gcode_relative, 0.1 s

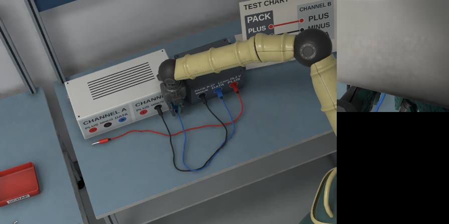R 829 -68 65, 0 0 -100, -39 -92 0, 16. Camera -40 609 1850, 42 -31 -85, -68 -73 -7

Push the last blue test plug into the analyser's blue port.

G91 G1 X2.4 Y-0.9 Z0.0 A0.0 B0.0 C0.0 S0.0
